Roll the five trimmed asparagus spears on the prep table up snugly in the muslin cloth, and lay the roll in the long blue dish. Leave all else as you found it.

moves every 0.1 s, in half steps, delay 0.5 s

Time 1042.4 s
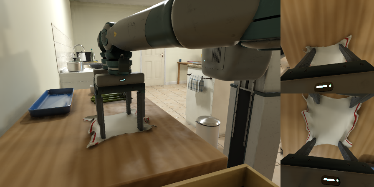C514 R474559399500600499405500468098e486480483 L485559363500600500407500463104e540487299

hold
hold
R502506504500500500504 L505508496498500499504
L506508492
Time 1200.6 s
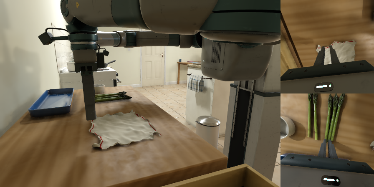C514 R439553448502600501529500404009e484480520 L464543357500600500471500596021e532485306

R500514500
R502514501
R502512501
R503510502
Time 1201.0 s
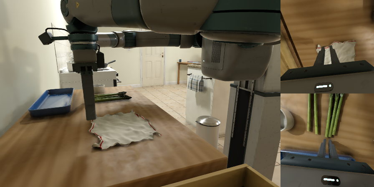C514 R433554446501600501529500404012e484481514 L464543357500600500471500596021e532485306

hold
hold
hold
R507498504
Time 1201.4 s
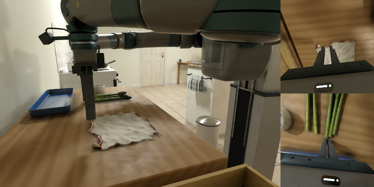C514 R432557446501600500529500404007e484483514 L464543357500600500471500596021e532485306

R511496505
R514496507
R516496508
R516496508
R517496507
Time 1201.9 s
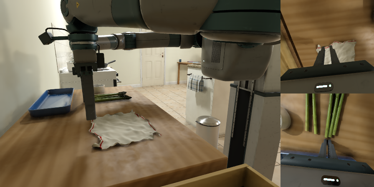C514 R433558446501600500529500404007e484484514 L464543357500600500471500596021e532485305

R516496506
R516496506
R516496506
R516498506
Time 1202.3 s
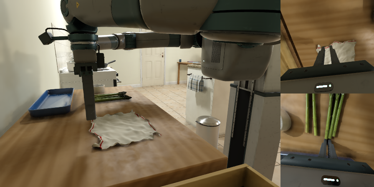C514 R434558446501600500529500404007e484484516 L464543357500600500471500596021e532485305

R511498505
hold
R505498503
R503498502
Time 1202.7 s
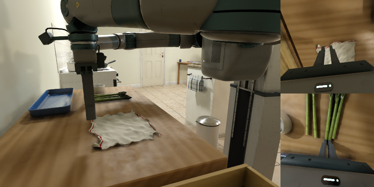C514 R437558447501600500529500404007e484483518 L464543357500600500471500596021e532485305

hold
hold
hold
R499490502
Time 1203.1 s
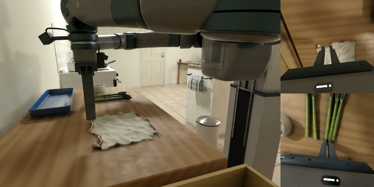C514 R438558448501600500529500404007e484483519 L464543357500600500471500596021e532485305

R494484501500500500503
R496474502
R499468504500500500504
R503468507
R503472509500500500506
R505482511
R507488514500498500506
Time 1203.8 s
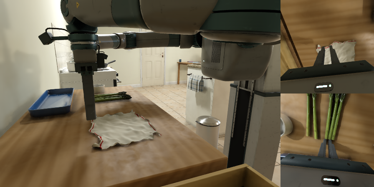C514 R438556448501600500529500404010e484483519 L464543357500600500471500596021e532485306

R512494518
R516496523500498500505
R521498526
R524498533500498500506
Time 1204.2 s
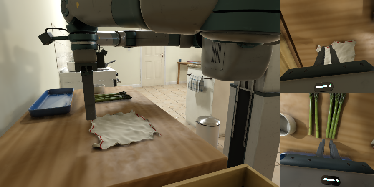C514 R438552449501600500529500404020e484480520 L464543357500600500471500596021e532485306

R531500537
R534502542500498500506
R540502548
R542504552500498500505
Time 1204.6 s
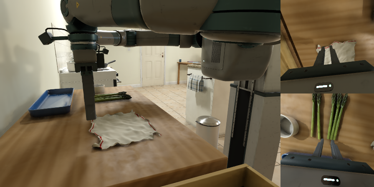C514 R439551451501600501530500405031e485479523 L464543357500600500471500596021e532485306

R547504555e519496561
R550506558500498500506
R553506562
R553508562
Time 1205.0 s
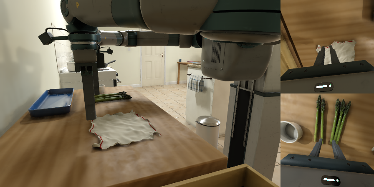C514 R444551458500600501531500405043e486479530 L464543357500600500471500596021e532485305

R539506545
hold
R509500508
hold
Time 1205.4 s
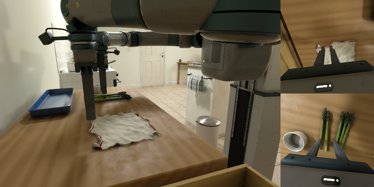C514 R451552467500600501532501405054e489479541 L464543357500600500471500596021e532485306

hold
hold
R502504501
R500510500
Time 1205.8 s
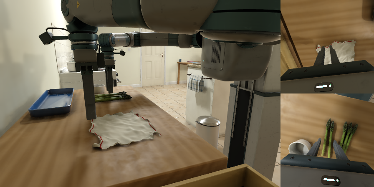C514 R457553474500600500532500405054e493479550 L464543357500600500471500596021e532485305

R498516499
R499518497
R499516497
R501514498
R500510500
